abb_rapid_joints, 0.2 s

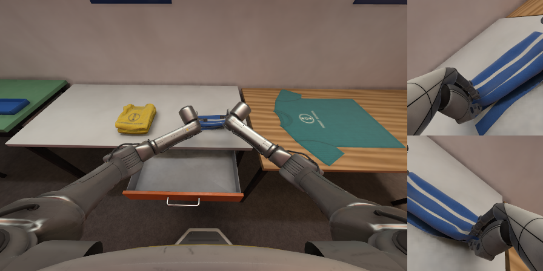R joints 40 24 -42 78 15 -65 49, 765 -161 864, 5 0 -100, 100 0 5, 1, tips 18 48 131, 25 63 135, 6 65 135, -11 60 131. L joints 46 17 -55 70 12 -62 62, 768 60 845, 7 0 -100, -100 0 -7, 0, tips 18 -48 132, 25 -62 135, 6 -61 135, -11 -59 131. Torso joints 807. Base. Head 0 50. Camera 134 -1 1501, 64 0 -77, 0 -100 0
T_ROB_R: MoveAbsJ [39.6,23.6,-42.0,78.3,14.6,-64.6,48.7], vmax, fine, tool0;
T_ROB_R: g_MoveTo 0.7;
T_ROB_R: Set_thumb [18.3,47.5,131.4];
T_ROB_R: Set_index [24.9,63.4,134.8];
T_ROB_R: Set_middle [6.3,65.4,135.3];
T_ROB_R: Set_ring [-11.5,59.6,131.5];
T_ROB_L: MoveAbsJ [46.4,17.2,-54.8,69.8,12.1,-62.0,61.9], vmax, fine, tool0;
T_ROB_L: g_MoveTo 0.0;
T_ROB_L: Set_thumb [18.3,-48.0,132.0];
T_ROB_L: Set_index [25.3,-62.4,135.3];
T_ROB_L: Set_middle [6.2,-61.4,134.8];
T_ROB_L: Set_ring [-11.0,-58.8,131.3];
Set_torso [807.3];
Set_base [0.0,0.0,0.0];
Set_head [0.1,50.1];

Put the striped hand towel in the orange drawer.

T_ROB_R: g_MoveTo 0.0;
T_ROB_R: Set_thumb [19.3,63.7,124.3];
T_ROB_R: Set_index [23.1,51.5,130.0];
T_ROB_R: Set_middle [6.1,57.2,131.9];
T_ROB_R: Set_ring [-11.5,59.5,131.5];
T_ROB_L: MoveAbsJ [46.0,17.4,-54.8,70.8,11.8,-62.6,62.0], vmax, fine, tool0;
T_ROB_L: g_MoveTo 11.7;
T_ROB_L: Set_thumb [16.5,-35.9,133.9];
T_ROB_L: Set_index [24.3,-63.4,135.3];
T_ROB_L: Set_middle [6.2,-63.4,134.8];
T_ROB_L: Set_ring [-11.0,-63.8,131.3];
